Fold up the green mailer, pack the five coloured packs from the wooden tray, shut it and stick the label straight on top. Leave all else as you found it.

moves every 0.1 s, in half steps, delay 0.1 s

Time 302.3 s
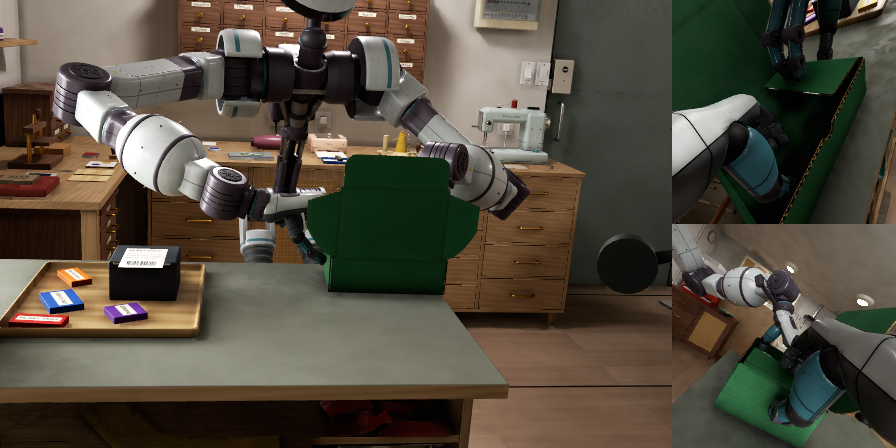C514 R509608630555583505583445508056t522519653i530596654m506596654e367538674 L545621636500600500550500587056t521480653i530404654m506404654e617599749

R514510499496500540500
R512512499496500538500 Lt502500500
R512510499497500531500t500501501
R508508500499500525500
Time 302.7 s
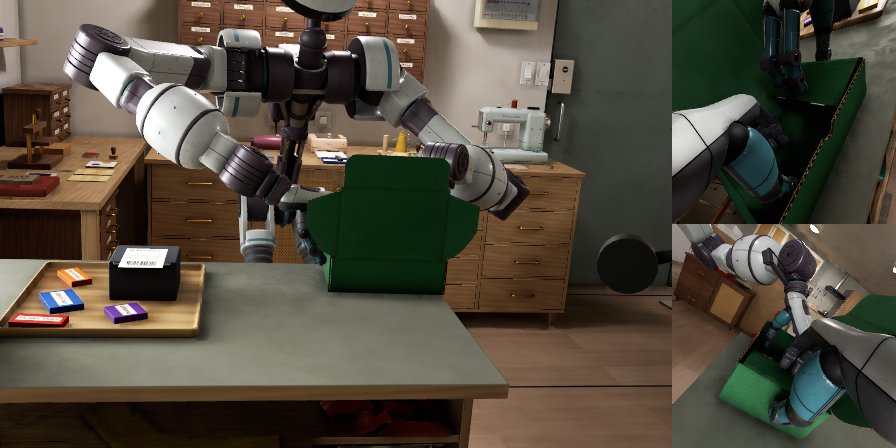C514 R510610630533594502594467509057t521519653i530596654m506596654e379518669 L545621636500600499550501587056t522480653i530404655m506404654e617599750

R506506499500500518500 Li500500499
R504504499499498513500t500503500m499500500
hold
R502502498501500504500
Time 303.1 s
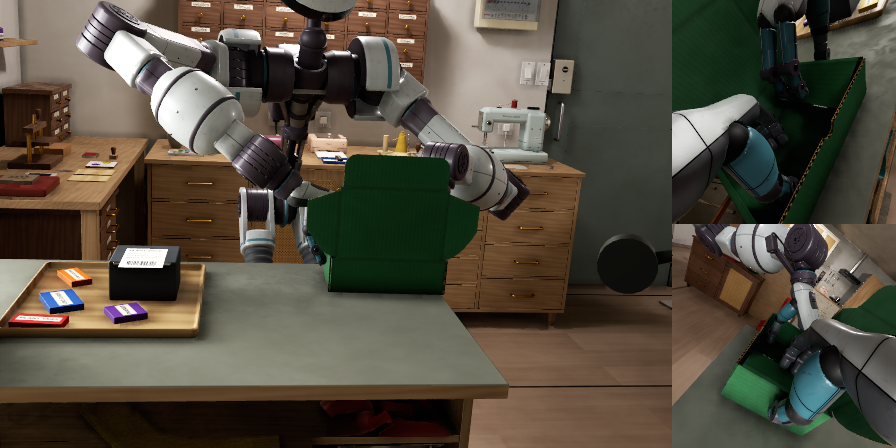C514 R510611630525597502596475509056t521519654i530596654m506596654e385510667 L545621636500600500550500587056t522480653i530403654m506404654e617599750

Rm500499500 Li500501500
R502502498
Rt500503499 L500512500
hold
R502508500499500506500t500501499i500496500m500500501 Lt501501500
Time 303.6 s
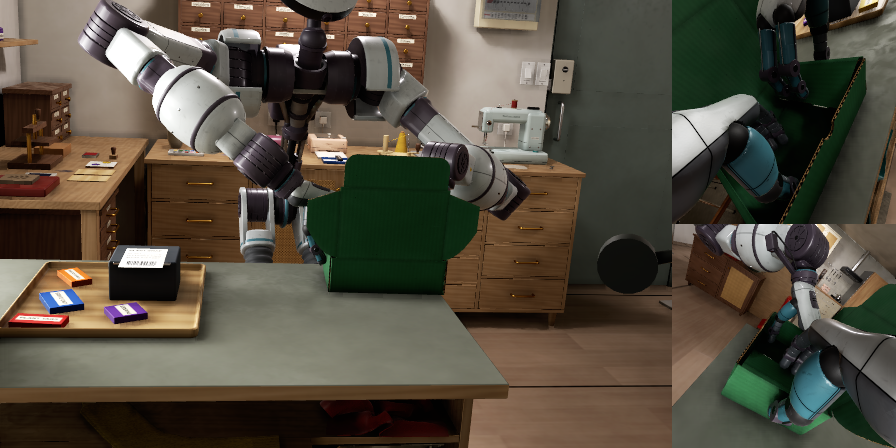C514 R510611630524597502597476509056t521520653i530596654m506597654e385510667 L545621636500600500550500587056t522480653i530404654m506404654e617599750

R500514500499500516500i500495500
R500518500498500521500
R496520499498500519500t500502500i500499500m500498499 Lt501500500i500500501
R489520498497500517500t500506500i500498500m500497499e530472498
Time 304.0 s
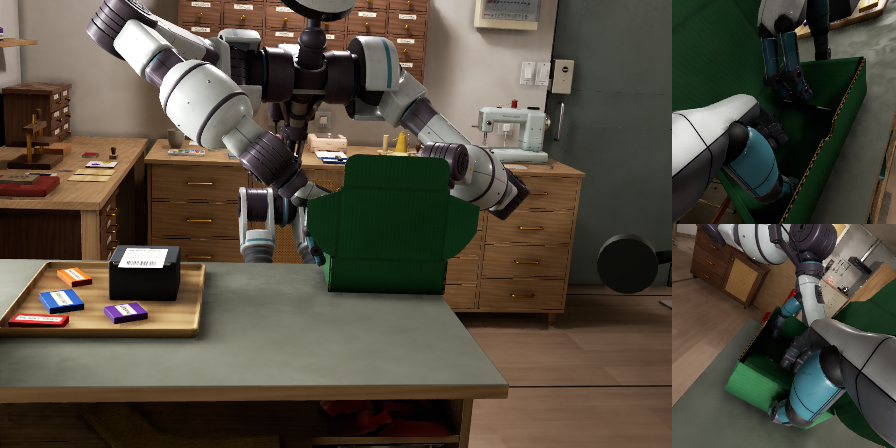C514 R510614630514599501599486509053t522521653i530592654m506597655e393502666 L545621636500600500550500587056t522481653i530404654m506404654e617599750

R485520497499500513500t500506500i500498500m500497499
R489520496498500511500t500505500i500497500m500498500
R491520498500500510500t500504500i500496500m500497500e520492496
R491516498501500512500i500496500m500497500e516494497
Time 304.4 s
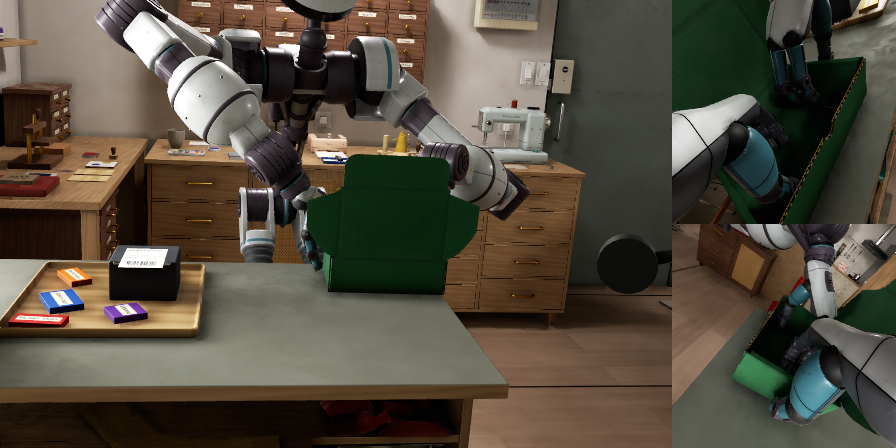C514 R507617630506600500599494509045t522526653i530591654m506593654e397500665 L545621636500600499550501587056t522481653i530404655m506404654e617599750

R489512496498500511500t500503500i500496500m500497500e510490500
R491508498498500509500t500503500i500496500m500497500e512490499
Rt500504500i500496500m500497500e508492500
R500504498t500505499i500495499m500497499 Lt500499500
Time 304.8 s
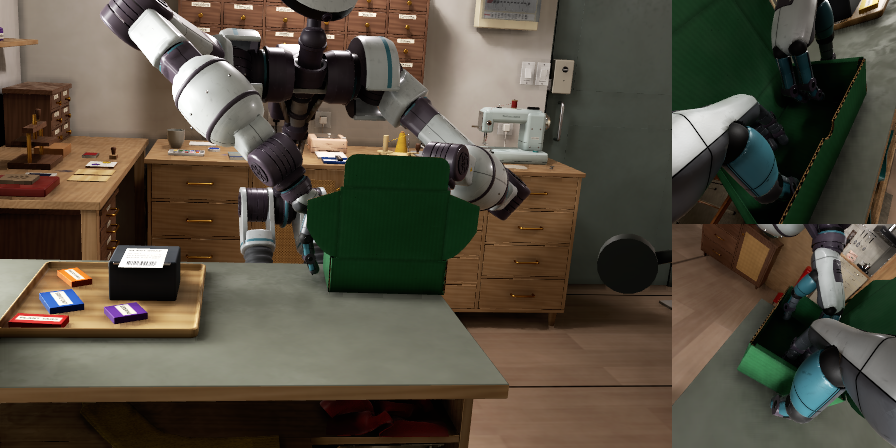C514 R505619630500600500600500509039t522530653i530588655m506590654e399498665 L545621636500600499550501587056t522481653i530404655m506404654e617599750

Rt500505499i500494499m500496500 Li499500499
Rt500506499i500493499m500496500
R498502498t500505499i500493499
Rt500505499i500492499m500496499
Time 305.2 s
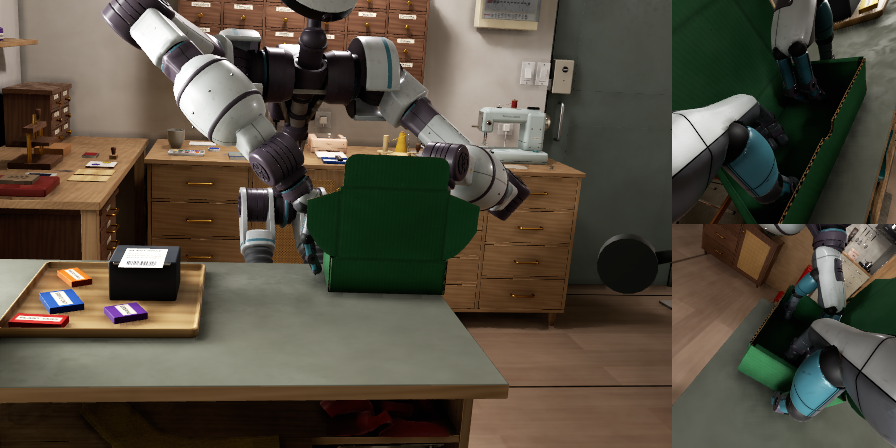C514 R505619630500600500600500509030t522536652i530586654m506586654e399498665 L545621636500600500550500587056t522480653i529404654m506404654e617599750

Rt500505499i500492498m500496499
Rt500505499i500491498m500495499 Lt500500501i500500501
Rt500505499i500490498
Rt500506499m500495499 Lt499501501
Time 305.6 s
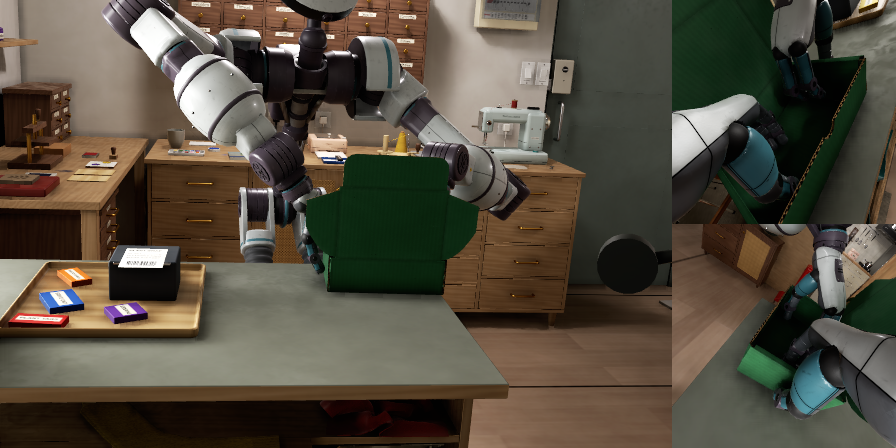C514 R505619630500600500600500509022t522541651i530583654m506584654e399498665 L545621636500600500550500587055t522479653i529404655m506404654e617599750

Rt501507499i500490498 L500508500t499499500i500502500m500501500
Rt501508498i499489497m500495498 L502492500t499495500i500505500m500504501
Rt501509497i499487497m500494498 L502472500
Rt501511497 L498440502497504503500t500495500i500506500m500505500
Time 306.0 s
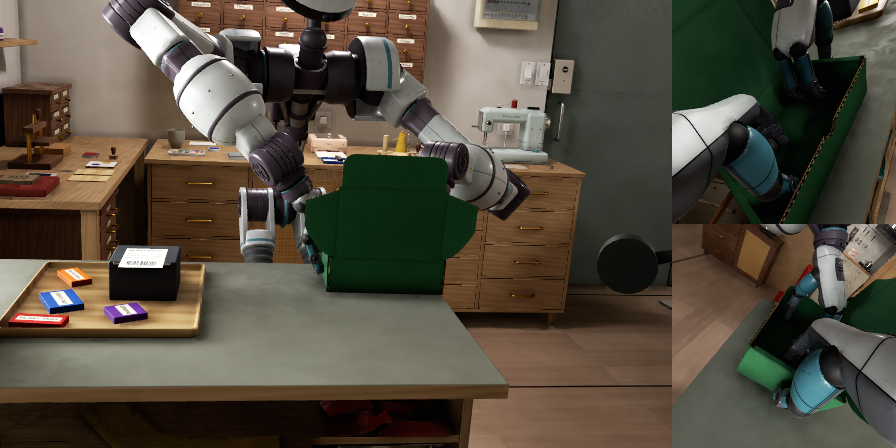C514 R505619630500600500600500509020t522541651i530581654m506582653e398498665 L545619636500600500550500587048t521476654i529408655m506407655e617598749

Rt501513496i500488497 L494424510491508506500t500495500i500506500m500506500
Rt501514496i500488497m500495499 L491428514484512512500t500495500i500506500m500506500
Rt502515496i500488497 L489444517479518515500t500495500i500506500m500505500
Rt502516495i500487496m501495499 L486454519477520517500t500495500i500506500m500506500
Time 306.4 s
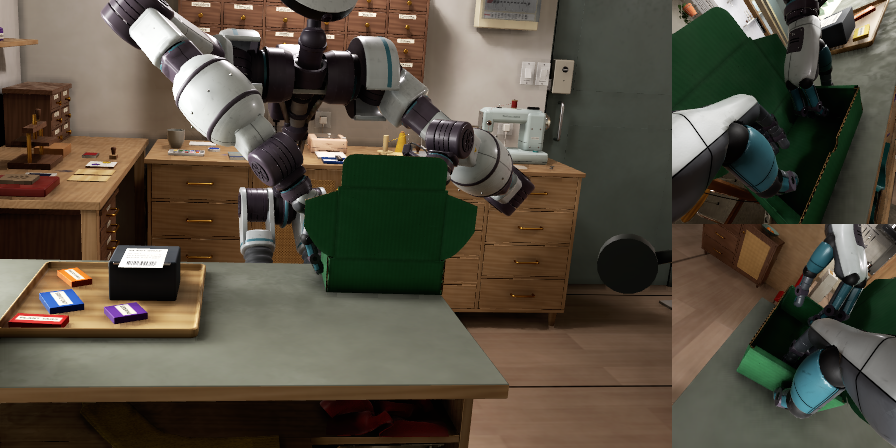C514 R505619630500600500600500509018t522541651i530579654m505580654e398498665 L543604638493599490556512582036t522470654i529415655m506414655e620596751

R498502498t502518495i500486496m501494499 L480460521478520519500t500495500i500506500m500506500
R489502496500498500500 L470466521478520521500t500495500i500506500m500506500
R480500492500496500500t502519494i499486496e476514503 L462472523476518522500t500495500i500506500m500506500
R474500491500496500500t502518493i499485495m500493498e470524502 L447482522476516523500t500494500i500506500m500506500
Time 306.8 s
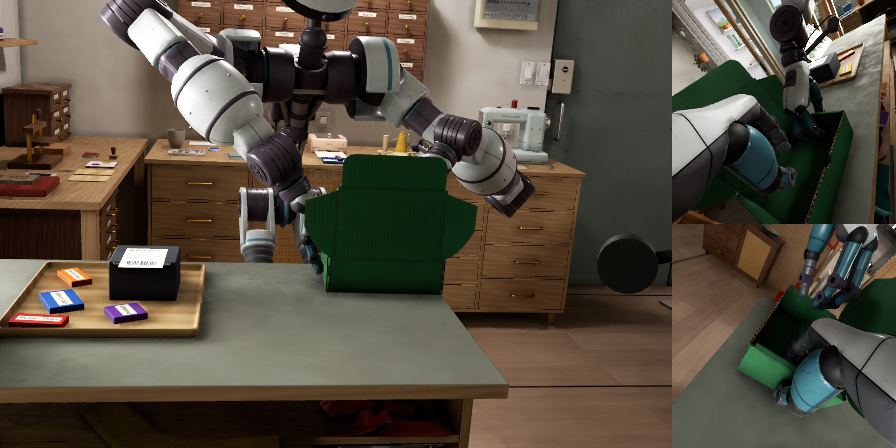C514 R503619629500600500599500510010t522546651i530576654m506577653e396500666 L537597641478594476564533570023t522465654i529422655m506421655e621600759

R473500489500496500500t502518493i499485495e468526503 L435488522475514526500t500494500i501506500m500506500
R473500489500496500500t502515494i500486495m500494498e470522504 L427494522475512526500t500494500i501506500m500506500
R475500489500496500500t502516494i500485495m500494498e474522504 L427496520477510525500t499494500m500505500
R476504491502496500500t502518493i500484494m500493497e474524504 L421500515479510525500t500492497i500506498m500503498
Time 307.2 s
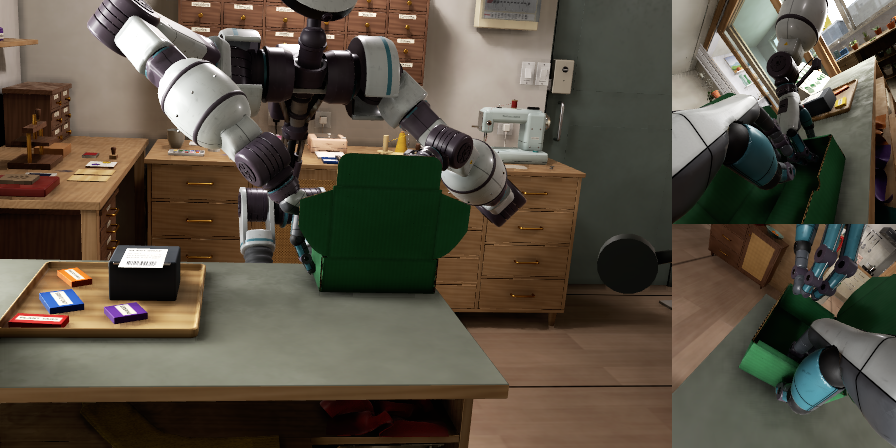C514 R497619627500600500599500513004t522549650i530573653m506575653e389504667 L523594645460584463562554557008t522458654i530429655m506428655e616610765

R478500491500496500500t503520492i500483494m500492497e475518505 L416500508480510523500t502480493i499513495m500507497
Rt503521492e484512503 L416510498487510515500t500499500i500499500m500501500
Rt503522491i499482494m500492497 L418514491490508510500m500499501
Rt503523490i499481493m500491497 L426514487494506510500
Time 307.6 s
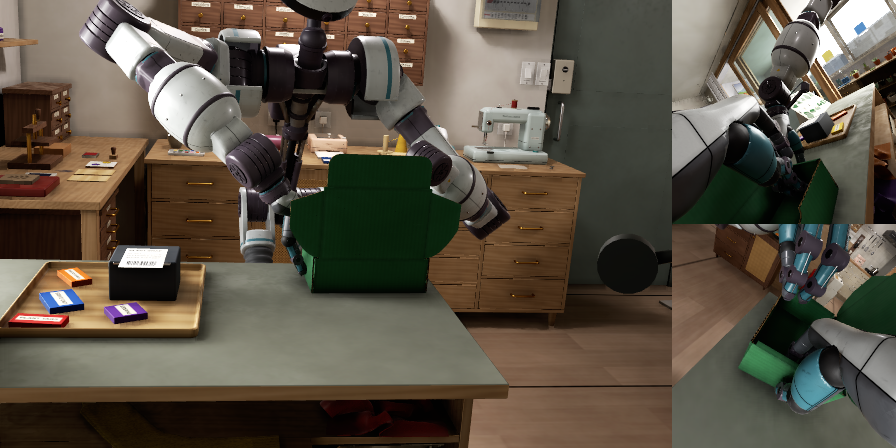C514 R494619626500600500599500515004t522549650i530573654m506574653e386507667 L505594645448575458558567546000t521452652i530431654m506431654e606618764

R500502500t503525489i499480492m501490496 L432514488495506507500
L447508491495506505500
Rt503527488i498479491m501490495 L462506494
L479504498498502502500
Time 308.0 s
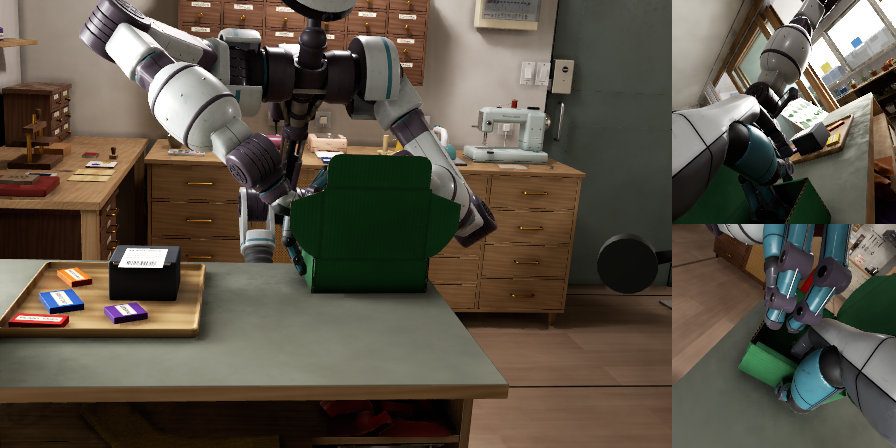C514 R494619626500600500599500515003t522549651i530572654m507574654e386507667 L494596643444571458557570542004t521454653i530430655m506430654e599622760

hold
hold
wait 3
R502500500
hold
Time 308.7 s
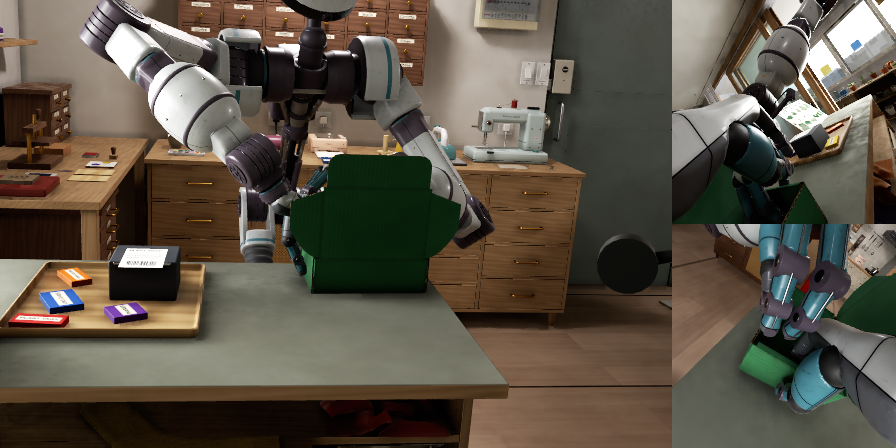C514 R494619626500600500599500515003t521549651i528572654m506574653e386507667 L493596643443571458557571542004t521454653i530430655m506430654e598623760

hold
hold
L502510489500496500500
L502520481500494500500
L501526484
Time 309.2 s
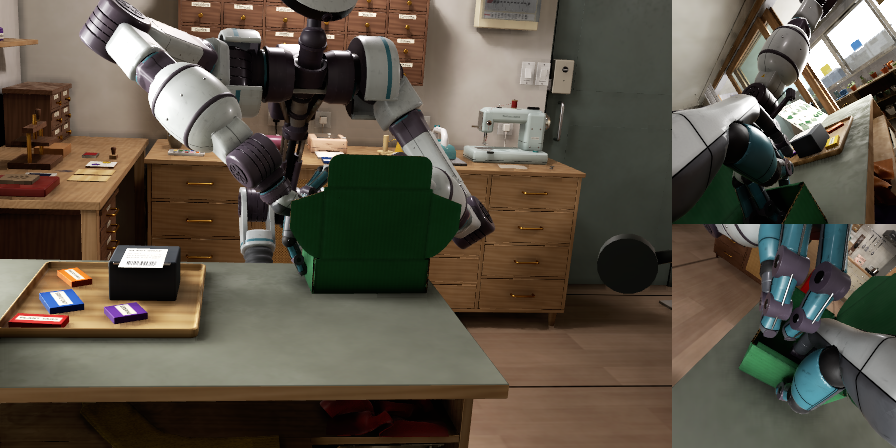C514 R495619626500600500599500515003t521549651i528572654m506574653e386507667 L493598642444571457556571543004t521454653i530430655m506430654e597624760

R500500500 L502526489500498500500
L501524496500498500500
L502522500
L502522502
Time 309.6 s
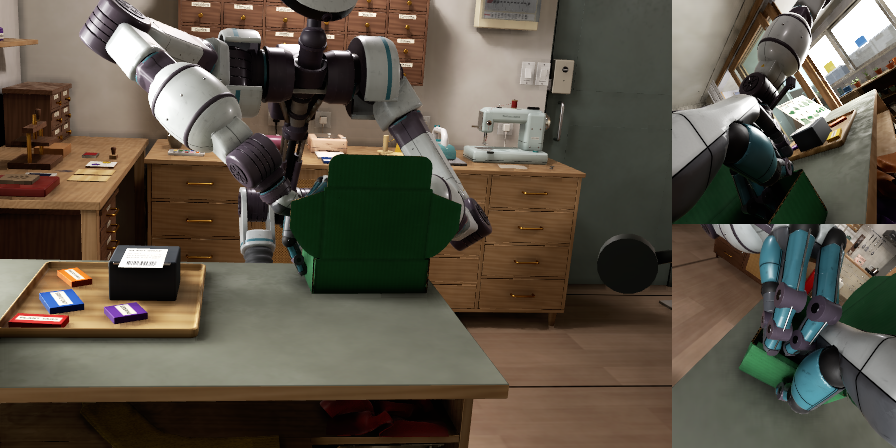C514 R495619626500600500599500515003t521549651i528572654m506574653e386507667 L493602640444571456556571544001t522451653i530430655m506430654e596625761

L502526502t499505501
L502530500t499509502
L500532498t499512503
L499528496t498517505
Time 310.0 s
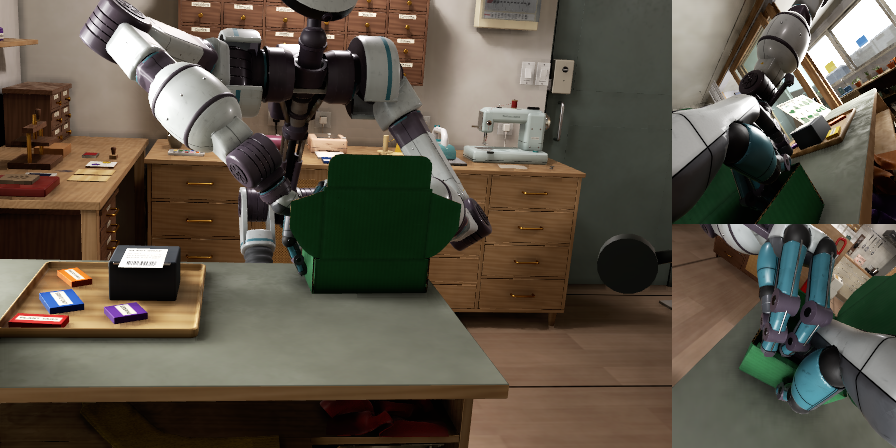C514 R494619626500600500599500515003t521549651i528572654m506574653e386507667 L494604641444570456555571543000t523442649i530428655m506430654e597625763

Lt498521506
Lt498524507
Lt497527507
Rt504521492i501484494m500492497 Lt497530508
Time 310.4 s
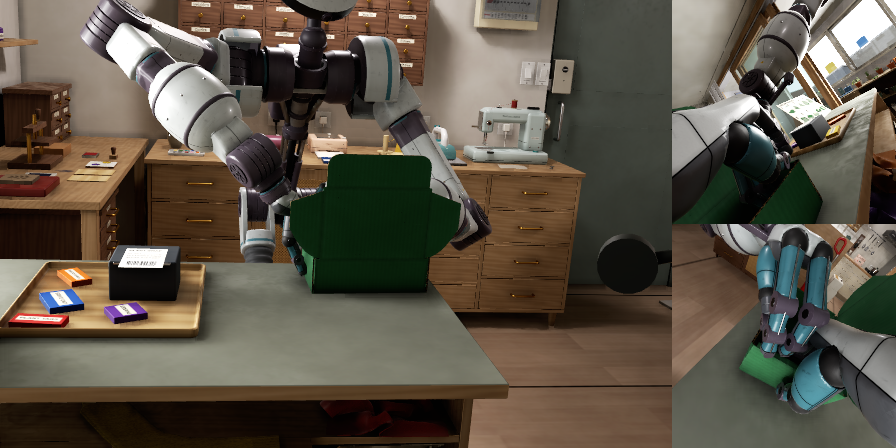C514 R494619626500600500599500515003t521549650i528572654m506574653e386507667 L495605641444570456555571543000t523441649i530427655m506430654e597625763

Rt501507498i501495498m500497499 Lt497532508
Rt500499500i500501500m500501500 Lt497535508
Lt497536507
Rt500499500i499500500 Lt497538507
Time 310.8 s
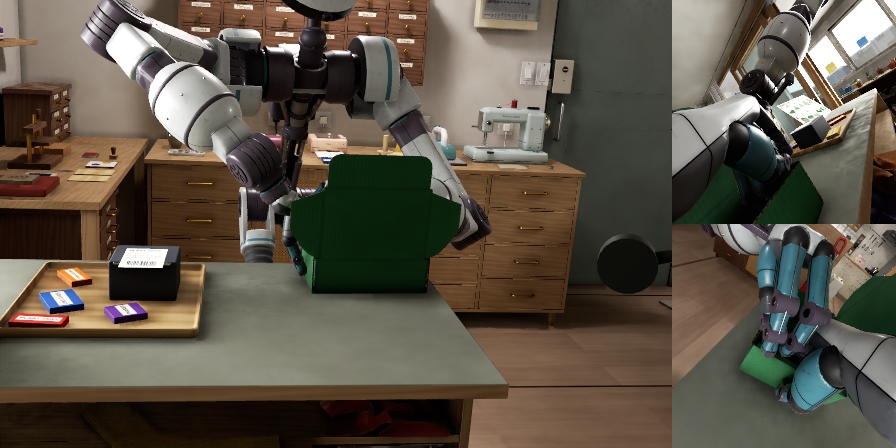C514 R494619626500600499599500515007t520547651i528574654m506575654e386507667 L494604641444570456555571543000t522444650i530428655m506430654e597625763

Ri499500500m500501500 Lt497540506
Rt501498500i500502500m500503500 Lt497542506
Rt501492501i501506500m500506500 Lt497543506
Rt501489501i502507500 L497530497t497544506
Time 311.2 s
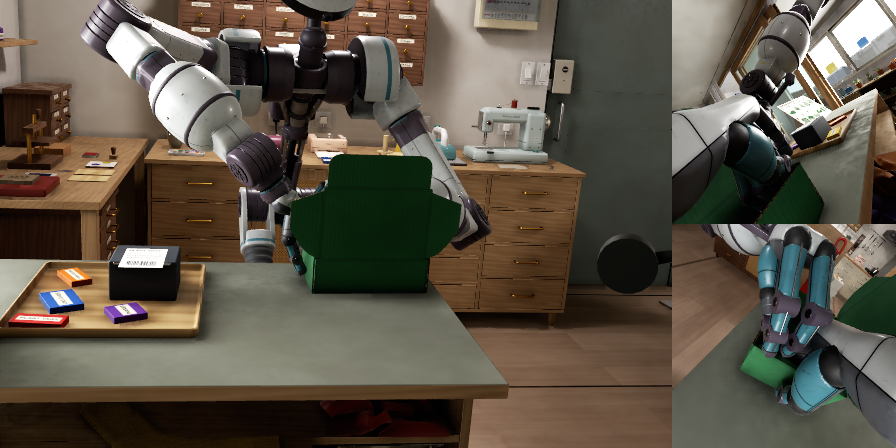C514 R494619627500600499599500515013t521544651i528577654m506578654e386507667 L494604641444570455555572543000t522446650i530429655m506430654e597625763

Ri502505500m500503500 Lt497545506
Rt500495501i501502500 Lt497546505
Lt498546505
Lt498547505
Lt498548505
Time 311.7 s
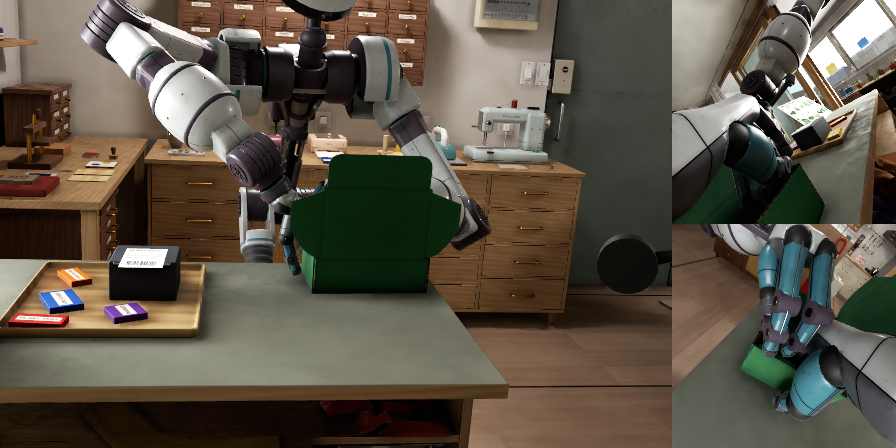C514 R494619627500600499599500515026t521535653i529581654m506581654e386507667 L494604641444569455555572543000t522448651i530429655m506430654e597625763

hold
Lt499548504
Lt499547504
hold
Lt499546504
hold
Lt500546505
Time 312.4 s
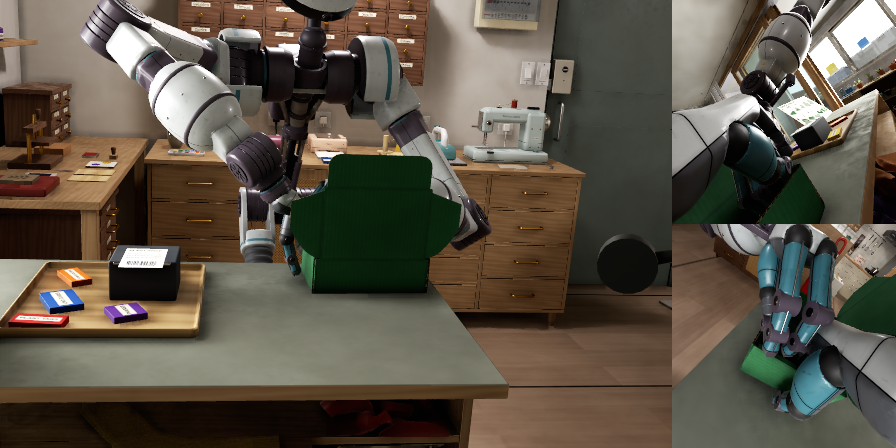C514 R494619626500600499599500515026t521535653i529581654m506581654e386507667 L494604640444569455555572543000t522448651i530429655m506430654e597625763

R501504496
R501504494 Lt500547505
hold
Lt500548505
hold
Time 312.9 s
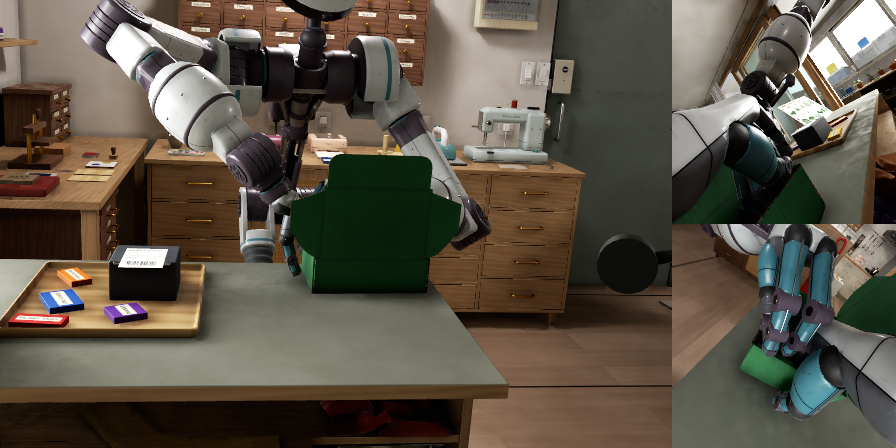C514 R494619626500600499599500515026t521535653i529581654m506581654e386507667 L494603640444569455554572543000t522449651i530429655m506430654e597625763

hold
L497520497
L495506497
L498490498
R502502498 L505480503503502497500t500541502
L516470509t499535501
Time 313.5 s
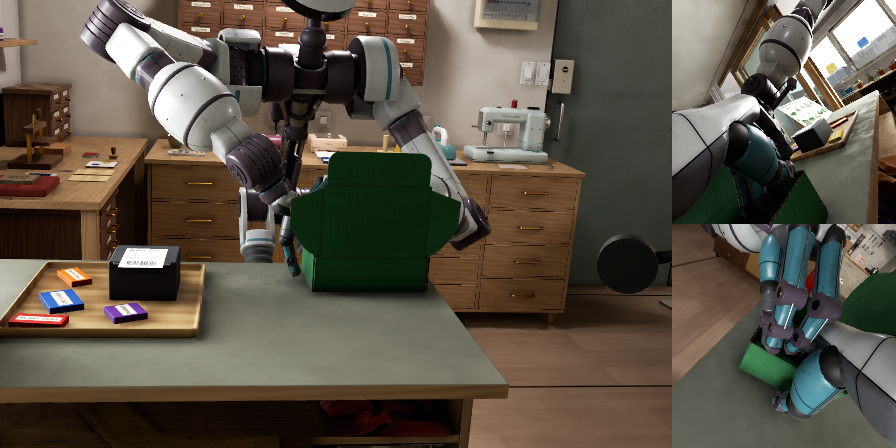C514 R494619626500600500599500515026t521535653i529581654m506582654e386507667 L493600640444570456555571543014t523464656i530429655m506430654e597624760

Ri501499500 L523466511t498523500
L522468509t497508500
L516476509t498495500
L507486505t499472499
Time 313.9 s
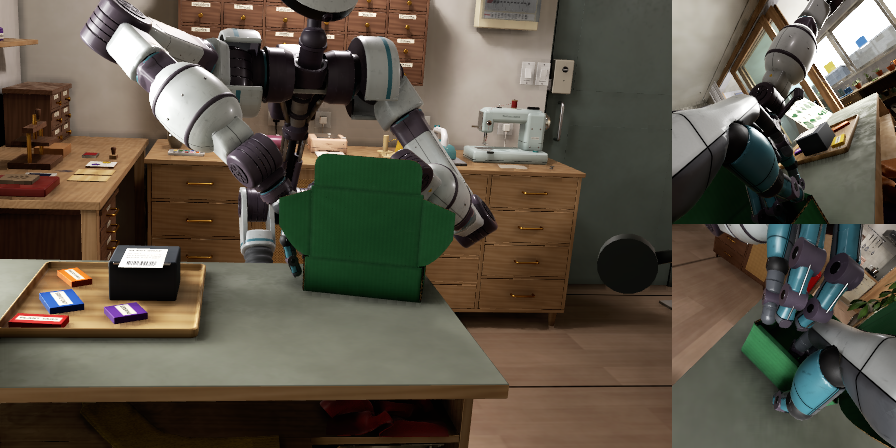C514 R495619626500600500599500515026t521535653i530581654m506581654e386507667 L498593642444571457556571544039t521489656i530429655m506430654e601621760

Lt501469497
L500500500t501474497
hold
Rm500499500 L502500502t500498499i500497500m500496500
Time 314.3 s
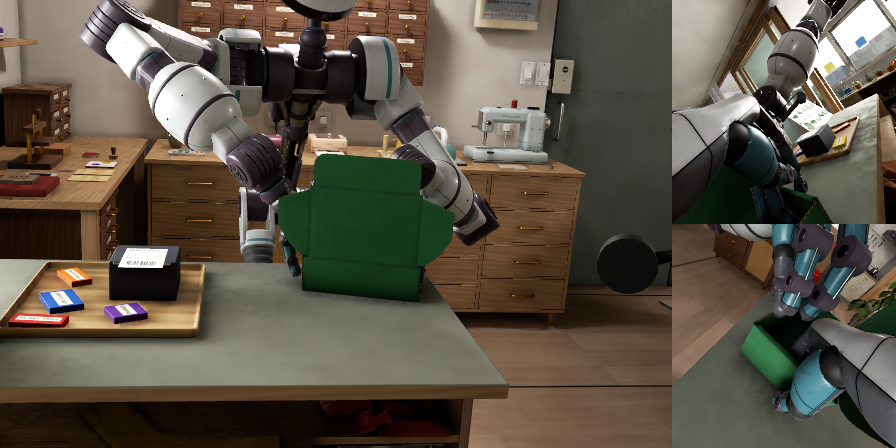C514 R495619626500600500599500515026t521535653i530581654m506581654e386507667 L498592643444571457556571544008t521458654i530429655m506430654e601621760

Rt501504500i500496500m500496500 L518496506502496498500t500505499i500494500m500493500
L536490517505494493500t500509500i500490500m500490500
Ri500496500m500496500 L559480528510490490500t500510500i500490500m500490500
Rt500503500i500501500m500496500 L577472537514486487500
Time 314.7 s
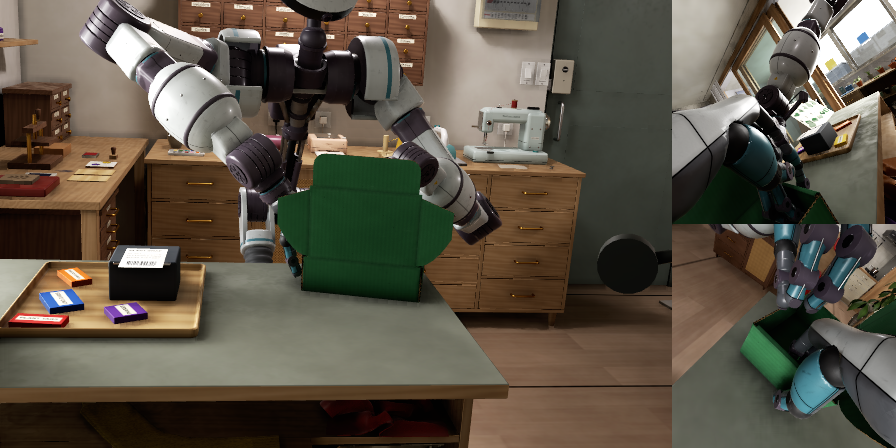C514 R495619626500600500599500515019t521538653i530578654m506578654e386507667 L503590645448573457557568547020t521462653i530422655m506422654e606618763

Rm500496500 L586470539515484484500
Rt500503500m500496500 L590470536515484484500
R501502496t500503500m500496500 L595472533515484484500
R502502489m500496500e501516496 L602474527515482486500
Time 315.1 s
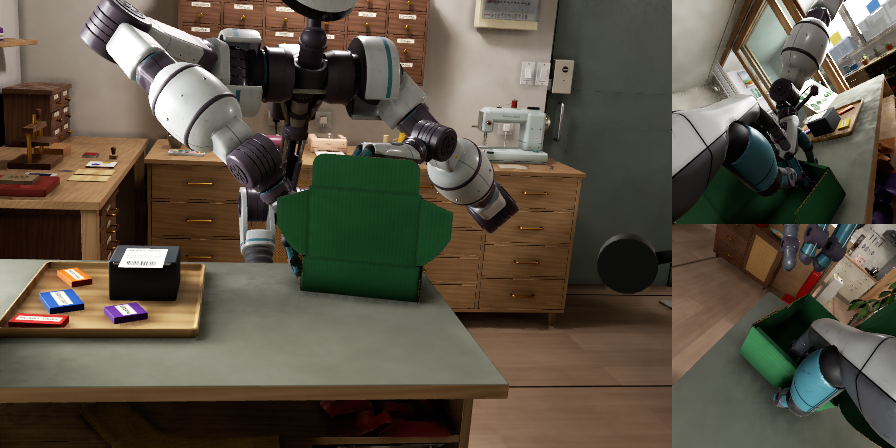C514 R495619626500600500599500515015t522541653i530579655m506573654e386507667 L522584652460582459557557560030t521467653i530417655m506416654e619608769

R503502485t500503500m500496500e497520497 L607476520514480489500
R503500485t500503500m500496500e497522497 L609478511514478489500
R503500485m500496500e499520496 L608480509514478489500
R501502487t500499500m499500500e497520497 L606482510514478491500
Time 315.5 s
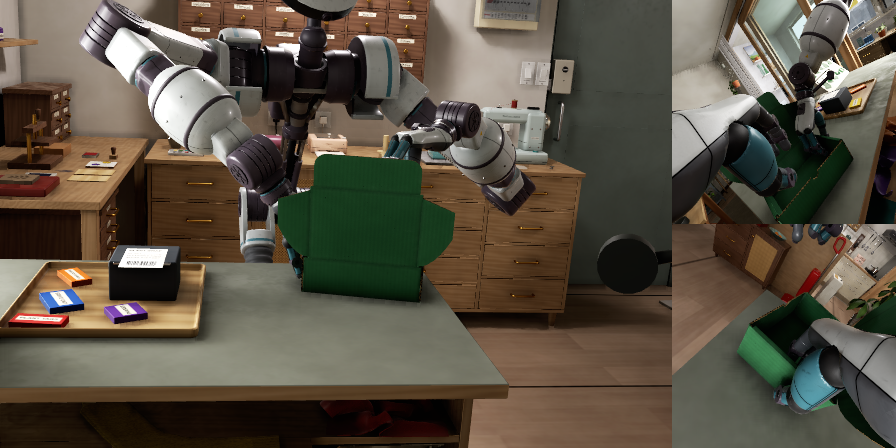C514 R495619623500600500599500515010t522544653i530580655m506569655e386512666 L544580656473589463551546573030t521467653i530417655m506416654e630598777

R502500489t501512496i499492498m500497498 L600480507512480491500
Rt502525490i499483494m501493495 L589484505512482491500
R500500500t504533485i499478492m501489494 L568486504509486494500
Rt503529487i500482493m501488494 L546490502505490497500
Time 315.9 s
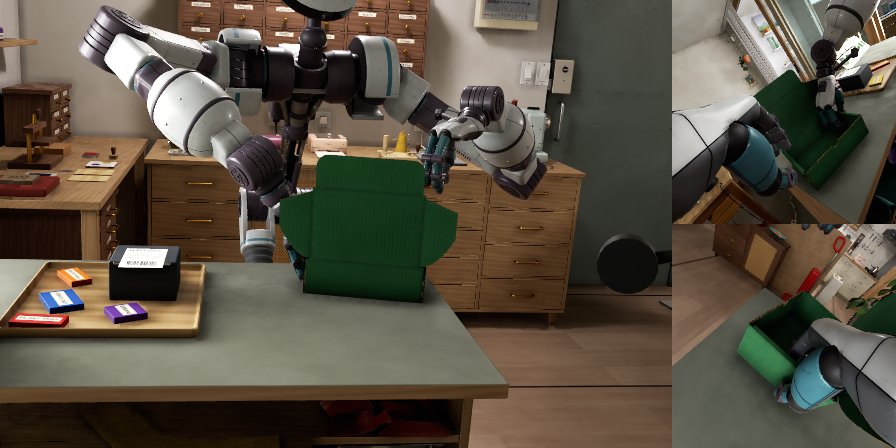C514 R495620621500600500599500515004t522548652i530574653m506569654e386513666 L564576658483593468543537583030t521467653i530417655m506416654e637588783

L521496502503494497500
L506498501
hold
hold
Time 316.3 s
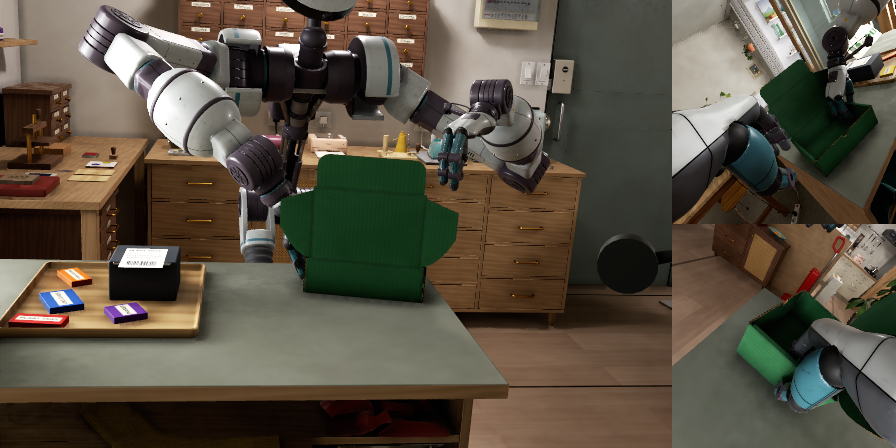C514 R495619621500600500599500515003t523548651i530574653m506569654e386513666 L569575658485594469540534585030t521467653i530417655m506416654e638587784

hold
hold
R501498504
hold
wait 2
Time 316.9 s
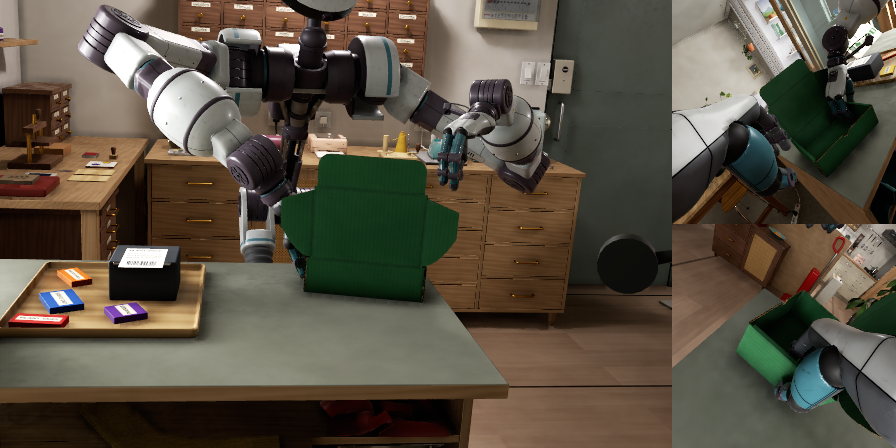C514 R495619622500600500599500515003t523548651i530574653m506569654e385513666 L568575658485594469540534585030t521467653i530417655m506416654e638587784

R500500498500496500500
R499500496500490500500
R497500495500486500500
R496500493500482500500
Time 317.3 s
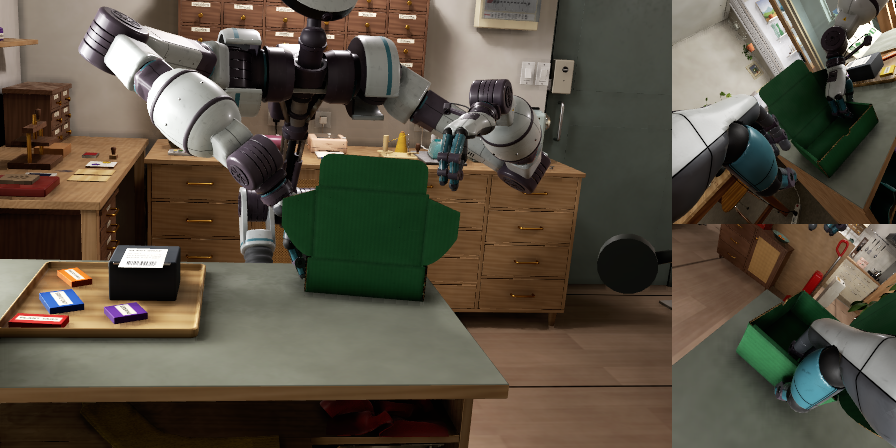C514 R495619621500600499598500520003t523548651i530574653m506569654e386514666 L568575658485594469540534585030t521467653i530417655m506416654e638587784

R498500490500478500500
R500500490500476502500
R502500491500482502500
R501500494502486502500
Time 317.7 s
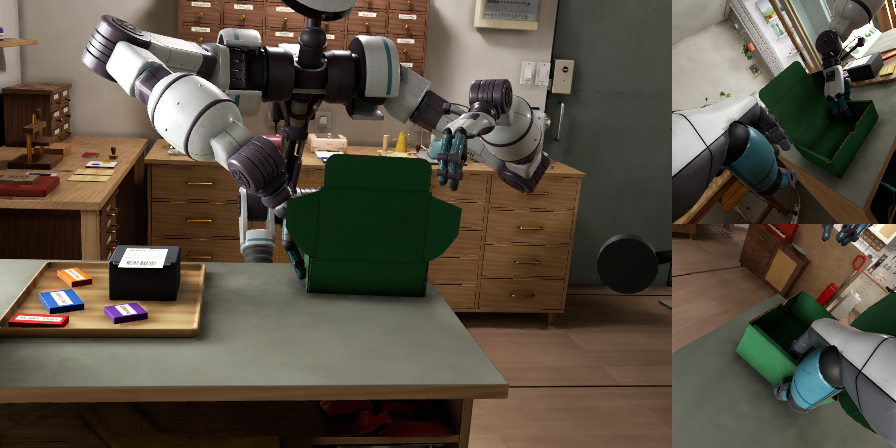C514 R495619619500600499594500534003t523548651i530574653m506569654e388518664 L568575658485594469540534585030t521467653i530417655m506416654e638587784

R501500496502490500500
R501498496500492500500
hold
hold
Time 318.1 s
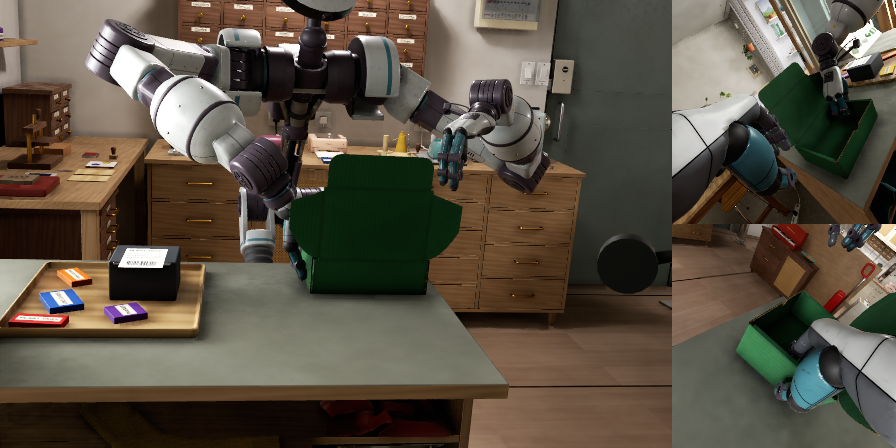C514 R495619619500600500592500540003t523548651i530574653m506569654e390519664 L568575658485594469540534585030t521467653i530417655m506416654e638587784

hold
Rt500514495i499491497m500493497
Rt500501500i500499500m500499500
Rt500499500i500501500m500501500
hold
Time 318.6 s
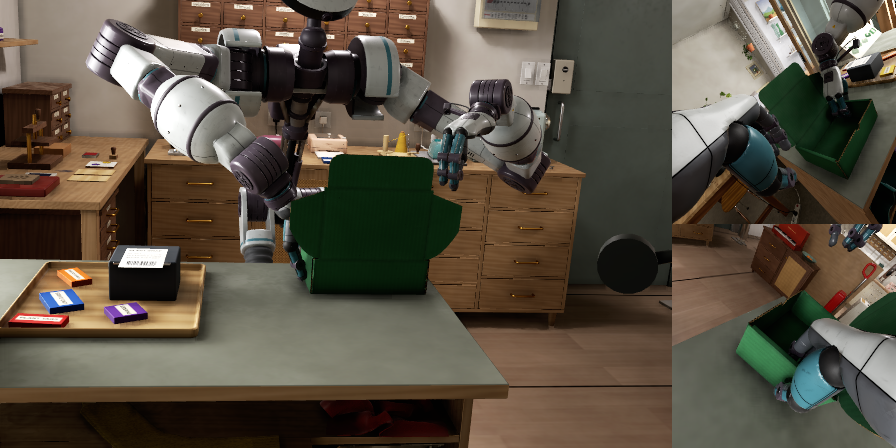C514 R495619619500600500592500540006t523546652i530575653m506570654e390519664 L568575658485594469540534585030t521467653i530417655m506416654e638587784

Rt500500499i500501499m500501499
Ri500501500m500501500
Rt500495500i500505500m500505500
Rt499488501i500512501m500513500
Rt499483501i500514501m500515500
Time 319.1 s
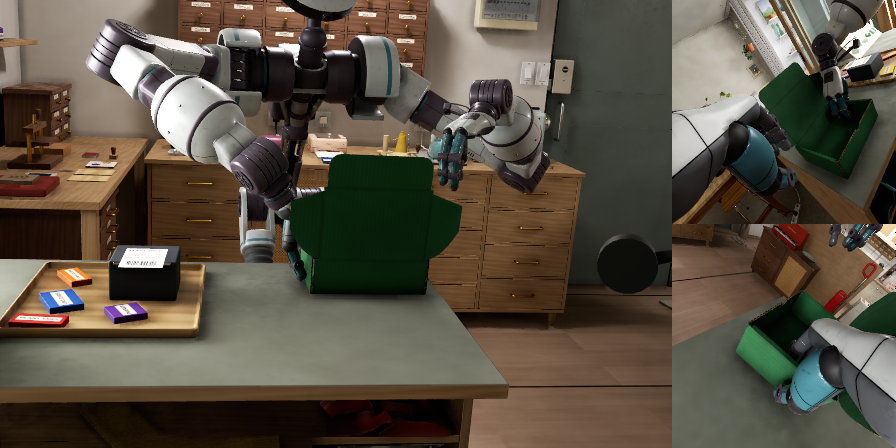C514 R495619619500600500592500540012t523543652i530579653m506573654e390519664 L568575658485594469540534585030t521467653i530417655m506416654e638587784

Rt499485501i500514501m500514500
Rt499487501i500512501m500512501
Rt500489500i500512500m500511500
Rt500489500i500512500m500511500
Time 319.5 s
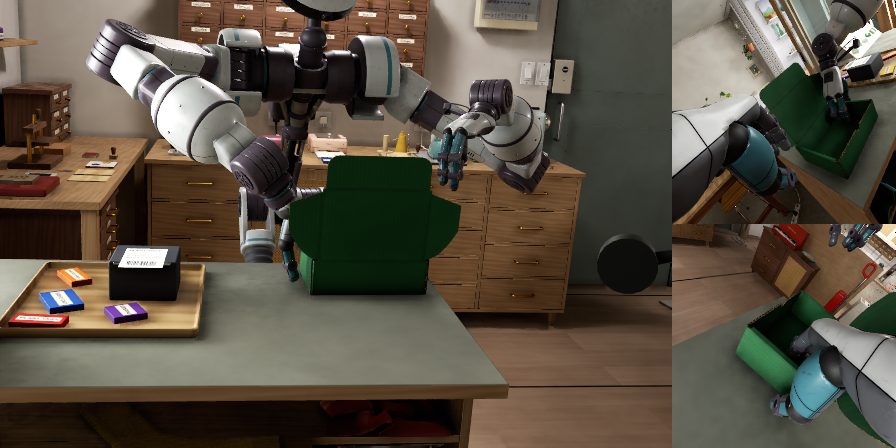C514 R495619619500600500592500540048t521525653i530596655m506591654e390519664 L568575658485594469540534585030t521467653i530417655m506416654e638587784

Rt500488500i500512500m500511500
Rt500488500i500511500m500511500
Rt500488500i499511500m500512500
Rt500488500i499511500m500512500
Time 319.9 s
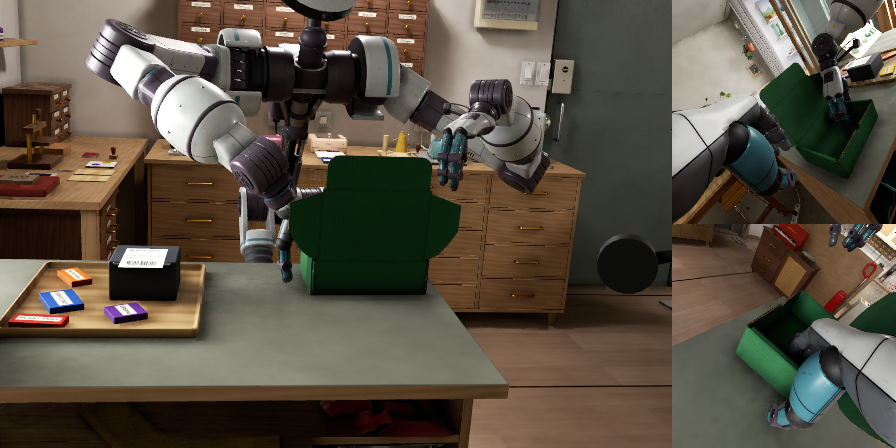C514 R495619619500600500592500540076t521511653i530611655m506605654e390519664 L568575658485594469540534585030t521467653i530417655m506416654e638587784

Rt500488500i500511500m500511500
Rt500492500i500506500
hold
Ri500498500
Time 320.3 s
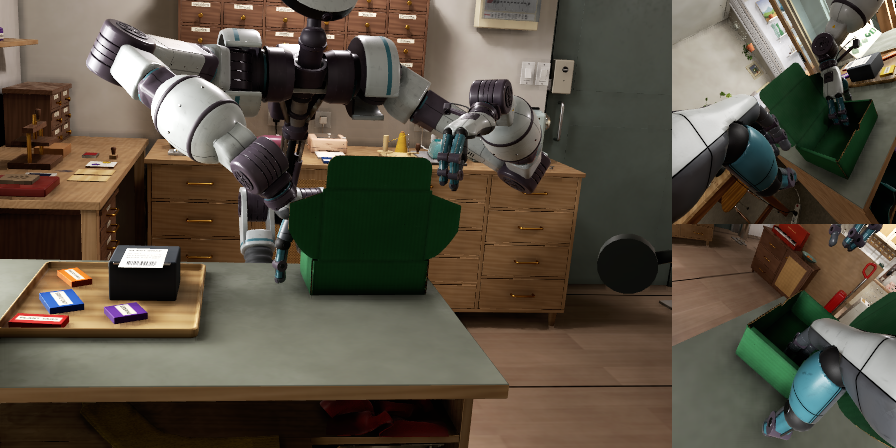C514 R495619619500600500592500540102t521498653i530623655m506618654e390519664 L568575658485594469540534585030t521467653i530417655m506416654e638587784

Ri500497500
Ri500497500
Ri500498500
R498490502i500498500
R499470504i500499500
R499446506500502500500
